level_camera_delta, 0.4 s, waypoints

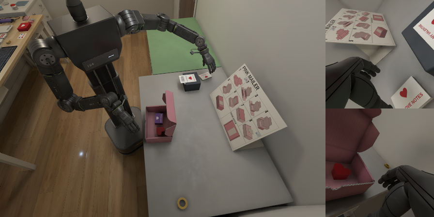R -180 765 398, 26 96 -13, 64 -27 -72, 67, tips 13 -1 104, 18 79 106, 3 79 105, -10 79 102, -23 80 90. L 312 773 873, 23 97 6, -42 5 90, 81, tips 12 7 104, 18 -86 105, 4 -86 105, -11 -86 102, -23 -85 87. Base. Camera 867, -2 83 56, 100 3 0

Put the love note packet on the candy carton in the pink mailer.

R501500500500500500499t500500500i500500500m500500500r500500500l500499500 L508575506498499515500t500499500i500501500m500500500r500500500l500500500 B500500500
